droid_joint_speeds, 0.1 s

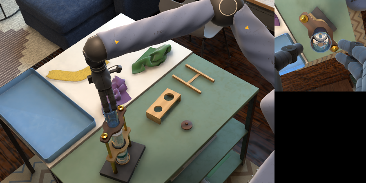R joints 132 -9 -115 75 -71 49 10, 723 259 463, 0 0 -100, -96 29 0, 69, tips 0 -47 176, 15 45 178, -15 45 178. Torso joints 678. Camera -234 614 1576, 60 -31 -73, -56 -82 -11

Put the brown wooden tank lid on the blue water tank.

[0.01, 0.17, 0.04, 0.21, 0.00, -0.09, 0.03, 0.58, 0.000, 0.057, 0.000, 0.000, -0.059, 0.000, 0.000, -0.059, 0.000, 0.000]
